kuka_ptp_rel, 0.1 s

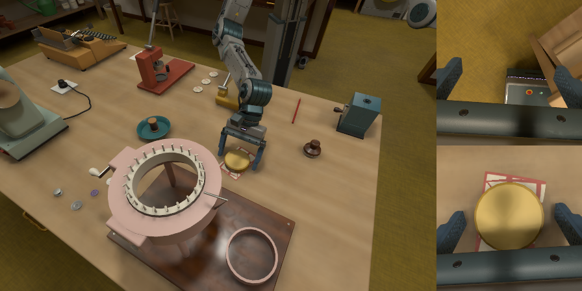R joints 10 25 81 6 -71 44, 587 -510 21, 33 -32 -89, -70 -71 -1, 106. L joints 44 0 63 0 -107 0, 724 239 173, 0 0 -100, 0 -100 0, 110. Torso joints 837. Camera 961 -674 551, -63 17 -76, 28 96 -1

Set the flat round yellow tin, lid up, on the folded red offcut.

R: PTP_REL {A1 -0.01, A2 0.15, A3 0.94, A4 0.13, A5 -0.93, A6 0.08}
